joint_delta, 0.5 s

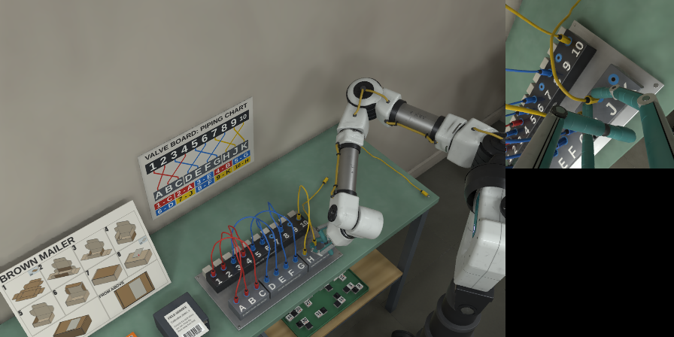R joints 91 25 -112 123 -129 92 131, 449 -97 84, 49 -24 -84, -74 39 -55, 38, tips 0 54 154, 10 3 200, -11 3 200. Torso joints 399. Base. Camera 272 938 1565, 23 -63 -74, -95 -32 -2

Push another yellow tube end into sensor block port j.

R491474477511453530548485t500500500i493499497m508499498 B500500500
